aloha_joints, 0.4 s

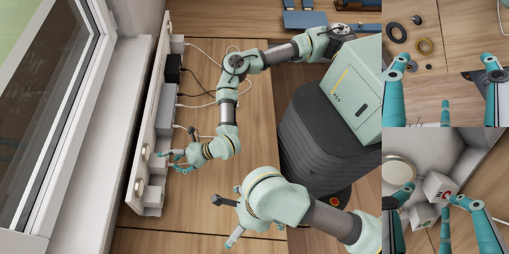R joints 86 8 -104 78 67 -97 -47, 698 -58 795, 73 -27 -63, -59 22 -78, 56, tips 0 -73 147, 15 9 147, -15 9 146. L joints 116 34 -103 76 -111 120 -91, 561 244 991, 0 0 -100, 0 -100 0, 142, tips 0 82 147, 71 -41 147, -71 -41 147. Torso joints 225. Base. Camera 716 338 1690, -11 -50 -86, -96 29 -4
[2.027, 0.602, -1.795, 1.327, -1.937, 2.097, -1.580, 1.00, 0.000, 0.082, 0.147, 0.071, -0.041, 0.147, -0.071, -0.041, 0.147, 1.509, 0.141, -1.823, 1.367, 1.169, -1.700, -0.826, 0.39, 0.000, -0.073, 0.147, 0.015, 0.009, 0.147, -0.015, 0.009, 0.146, 0.225, 0.000, 0.000, 0.000]

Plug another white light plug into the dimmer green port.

[2.027, 0.601, -1.795, 1.327, -1.937, 2.098, -1.580, 1.00, 0.000, 0.082, 0.147, 0.071, -0.041, 0.147, -0.071, -0.041, 0.147, 1.539, 0.360, -1.839, 1.740, 1.025, -1.570, -0.929, 0.39, 0.000, -0.073, 0.147, 0.015, 0.009, 0.146, -0.015, 0.009, 0.146, 0.225, 0.000, 0.000, 0.000]
